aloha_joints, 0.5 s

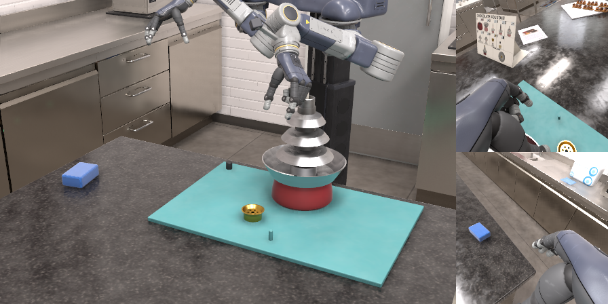R joints -58 90 48 114 -74 -99 -5, 473 -153 334, 24 34 -91, 82 -57 0, 96, tips 15 -12 123, 21 106 124, 4 106 125, -13 107 122, -28 104 102. L joints 61 93 -67 83 46 -100 104, 568 467 292, 42 -3 -91, -7 -100 0, 43, tips 15 -7 124, 15 -87 126, 6 -43 74, -10 -40 66, -21 -39 60. Torso joints 631. Base. Camera 1536 1494 776, -57 -72 -39, -78 62 0
[1.062, 1.615, -1.165, 1.440, 0.806, -1.740, 1.809, 0.45, 0.015, -0.007, 0.124, 0.015, -0.087, 0.126, 0.006, -0.043, 0.074, -0.010, -0.040, 0.066, -0.021, -0.039, 0.060, -1.010, 1.575, 0.838, 1.990, -1.296, -1.720, -0.091, 1.00, 0.015, -0.012, 0.123, 0.021, 0.106, 0.124, 0.004, 0.106, 0.125, -0.013, 0.107, 0.122, -0.028, 0.104, 0.102, 0.631, 0.000, 0.000, 0.000]

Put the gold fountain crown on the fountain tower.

[0.754, 1.528, -1.362, 1.014, 0.730, -1.720, 1.752, 0.45, 0.015, -0.007, 0.124, 0.015, -0.087, 0.126, 0.006, -0.044, 0.073, -0.010, -0.040, 0.066, -0.021, -0.039, 0.060, -1.011, 1.576, 0.837, 1.991, -1.297, -1.721, -0.092, 1.00, 0.015, -0.012, 0.123, 0.021, 0.106, 0.124, 0.004, 0.106, 0.125, -0.013, 0.107, 0.122, -0.028, 0.104, 0.102, 0.631, 0.000, 0.000, 0.000]
